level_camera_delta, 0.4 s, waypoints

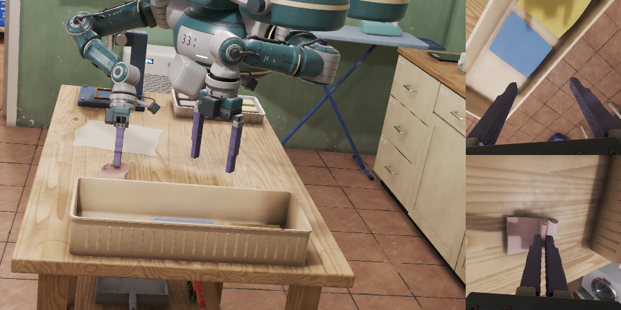R -199 697 1694, 4 87 -48, 8 -49 -87, 5. L 31 525 1360, 0 100 0, 80 0 -60, 80. Camera 752, 5 35 93, 99 -14 0

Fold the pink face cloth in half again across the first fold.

R498518522498499500499 L500500500500500500500
